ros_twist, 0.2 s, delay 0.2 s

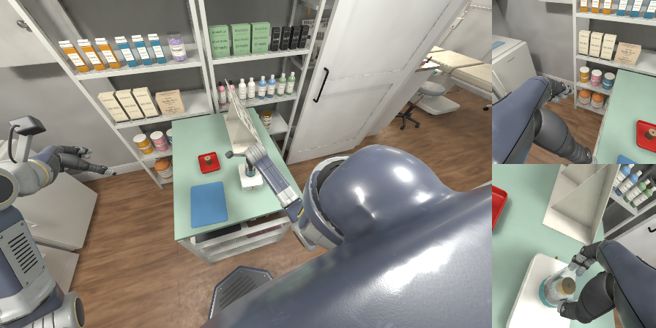R 486 -363 116, 0 0 -100, 79 -61 0, 49, tips 15 13 125, 24 77 125, 5 76 126, -10 43 56, -22 41 51. L 560 113 411, 24 -53 -81, -93 -35 -4, 96, tips 15 12 123, 21 -106 124, 4 -106 125, -13 -107 122, -28 -104 102. Base. Head -36 52. Camera 95 -45 759, 50 -37 -79, -59 -81 0

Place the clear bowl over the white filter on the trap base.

right_twist: {linear: {x: 0.001, y: -0.004, z: 0.002}, angular: {x: 0.00, y: -0.01, z: -2.00}}
right_gripper: {position: 0.034}
right_thumb: {thumb_x: 0.000, thumb_y: 0.000, thumb_z: 0.000}
right_index: {index_x: 0.000, index_y: 0.000, index_z: 0.000}
right_middle: {middle_x: 0.000, middle_y: 0.000, middle_z: 0.000}
right_ring: {ring_x: 0.000, ring_y: 0.000, ring_z: 0.000}
right_little: {little_x: 0.000, little_y: 0.000, little_z: 0.000}
left_twist: {linear: {x: 0.000, y: 0.000, z: 0.000}, angular: {x: 0.00, y: 0.00, z: 0.00}}
left_gripper: {position: 0.096}
left_thumb: {thumb_x: 0.000, thumb_y: 0.000, thumb_z: 0.000}
left_index: {index_x: 0.000, index_y: 0.000, index_z: 0.000}
left_middle: {middle_x: 0.000, middle_y: 0.000, middle_z: 0.000}
left_ring: {ring_x: 0.000, ring_y: 0.000, ring_z: 0.000}
left_little: {little_x: 0.000, little_y: 0.000, little_z: 0.000}
cmd_vel: {linear: {x: 0.000, y: 0.000}, angular: {z: 0.00}}
head: {pan: 0.00, tilt: 0.00}
